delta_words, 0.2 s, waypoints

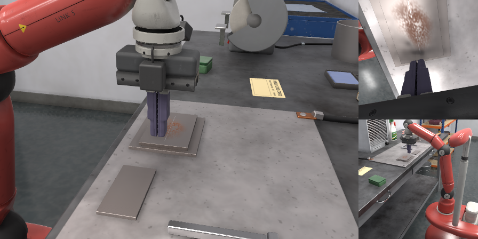R -25 240 445, 0 100 0, 98 0 -18, 1. Camera 1195, 1 45 89, 100 -3 0

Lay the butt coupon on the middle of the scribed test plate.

R right 0 tipaway 0 open 40
